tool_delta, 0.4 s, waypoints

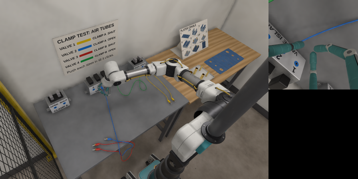R -135 1000 758, -21 97 13, -49 0 -87, 17, tips 0 -29 199, 7 4 200, -7 4 199. Base. Camera 1955, 6 78 63, 100 -8 0

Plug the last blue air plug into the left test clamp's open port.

R618632479491498469499t500501499i500500500m500500500 B500500500
